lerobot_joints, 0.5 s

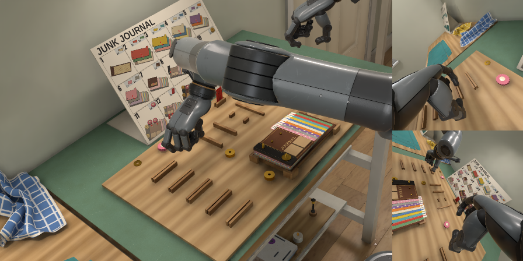R joints 130 103 -120 130 -85 49 -154, 442 -163 993, 1 0 -100, 91 42 1, 21, tips 17 21 107, 26 72 109, 6 44 75, -13 41 67. L joints 104 48 -110 78 -96 89 -57, 610 204 877, 0 2 -100, -23 -97 -2, 18, tips 17 -23 108, 26 -70 109, 6 -43 75, -13 -40 67. Torso joints 554. Base. Camera 58 865 1581, 49 -63 -61, -84 -52 -14
{"right_j1.pos": 129.8, "right_j2.pos": 102.6, "right_j3.pos": -120.2, "right_j4.pos": 130.1, "right_j5.pos": -84.7, "right_j6.pos": 48.5, "right_j7.pos": -154.3, "right_grip.pos": 22, "right_thumb_x.pos": 17.2, "right_thumb_y.pos": 20.7, "right_thumb_z.pos": 107.4, "right_index_x.pos": 26.3, "right_index_y.pos": 72.0, "right_index_z.pos": 109.2, "right_middle_x.pos": 5.6, "right_middle_y.pos": 43.9, "right_middle_z.pos": 74.7, "right_ring_x.pos": -13.1, "right_ring_y.pos": 40.5, "right_ring_z.pos": 67.0, "left_j1.pos": 103.8, "left_j2.pos": 48.5, "left_j3.pos": -109.6, "left_j4.pos": 77.6, "left_j5.pos": -95.5, "left_j6.pos": 89.1, "left_j7.pos": -57.2, "left_grip.pos": 18, "left_thumb_x.pos": 17.4, "left_thumb_y.pos": -22.6, "left_thumb_z.pos": 108.1, "left_index_x.pos": 26.0, "left_index_y.pos": -69.8, "left_index_z.pos": 109.3, "left_middle_x.pos": 5.6, "left_middle_y.pos": -43.4, "left_middle_z.pos": 75.0, "left_ring_x.pos": -13.1, "left_ring_y.pos": -40.2, "left_ring_z.pos": 66.5, "t1.pos": 553.9, "forward.pos": 0.0, "left.pos": 0.0, "turn_left.pos": 0.0}

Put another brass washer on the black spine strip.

{"right_j1.pos": 129.8, "right_j2.pos": 102.7, "right_j3.pos": -120.3, "right_j4.pos": 130.1, "right_j5.pos": -84.7, "right_j6.pos": 48.6, "right_j7.pos": -154.3, "right_grip.pos": 22, "right_thumb_x.pos": 17.3, "right_thumb_y.pos": 20.5, "right_thumb_z.pos": 108.1, "right_index_x.pos": 26.6, "right_index_y.pos": 72.0, "right_index_z.pos": 109.2, "right_middle_x.pos": 5.6, "right_middle_y.pos": 43.9, "right_middle_z.pos": 74.8, "right_ring_x.pos": -13.5, "right_ring_y.pos": 40.5, "right_ring_z.pos": 67.1, "left_j1.pos": 98.6, "left_j2.pos": 44.2, "left_j3.pos": -108.2, "left_j4.pos": 58.7, "left_j5.pos": -99.8, "left_j6.pos": 76.2, "left_j7.pos": -81.0, "left_grip.pos": 19, "left_thumb_x.pos": 17.4, "left_thumb_y.pos": -22.2, "left_thumb_z.pos": 108.3, "left_index_x.pos": 26.3, "left_index_y.pos": -69.0, "left_index_z.pos": 109.1, "left_middle_x.pos": 5.6, "left_middle_y.pos": -43.4, "left_middle_z.pos": 75.1, "left_ring_x.pos": -13.2, "left_ring_y.pos": -40.4, "left_ring_z.pos": 67.2, "t1.pos": 553.9, "forward.pos": 0.0, "left.pos": 0.0, "turn_left.pos": 0.0}
